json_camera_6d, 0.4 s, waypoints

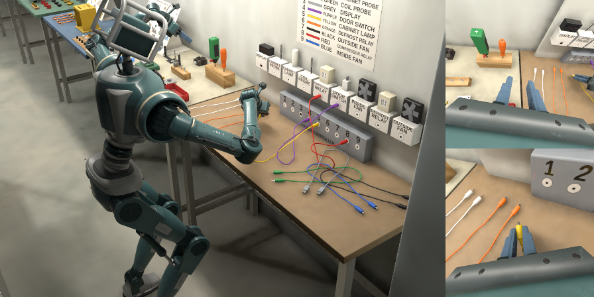R 166 -152 2070, 28 25 93, 93 16 -33, 12. L -161 -508 2196, 70 45 56, 34 48 -81, 30. Base. Camera 1021, -4 -85 -53
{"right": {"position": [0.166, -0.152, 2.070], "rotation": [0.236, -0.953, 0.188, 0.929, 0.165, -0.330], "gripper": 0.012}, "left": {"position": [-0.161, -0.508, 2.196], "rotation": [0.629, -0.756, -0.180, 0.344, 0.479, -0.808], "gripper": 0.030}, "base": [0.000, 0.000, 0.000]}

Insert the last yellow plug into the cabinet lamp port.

{"right": {"position": [0.189, -0.253, 2.003], "rotation": [0.484, -0.875, 0.003, 0.670, 0.368, -0.644], "gripper": 0.000}, "left": {"position": [-0.161, -0.508, 2.197], "rotation": [0.629, -0.756, -0.180, 0.344, 0.479, -0.808], "gripper": 0.030}, "base": [0.000, 0.000, 0.000]}
